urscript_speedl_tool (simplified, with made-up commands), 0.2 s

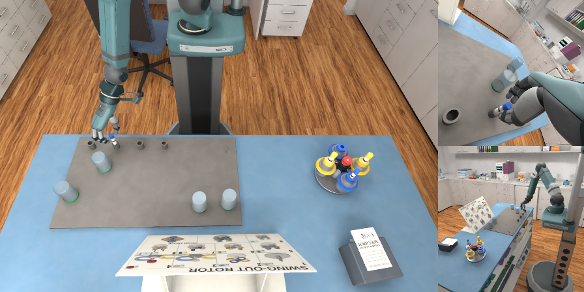R -361 774 562, 0 100 0, -59 0 -81, 30, tips 15 24 124, 21 69 126, 4 69 126. Base. Camera 862, 3 83 56, 100 -4 0

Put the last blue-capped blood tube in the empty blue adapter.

speedl(in_tool([0.000, 0.000, 0.000, 0.00, 0.00, 0.00]), a=5)
rq_move(202)
set_thumb([0.000, 0.024, 0.000])
set_index([0.004, -0.032, 0.000])
set_middle([0.000, -0.030, 0.000])
set_base([0.000, 0.000, 0.00])
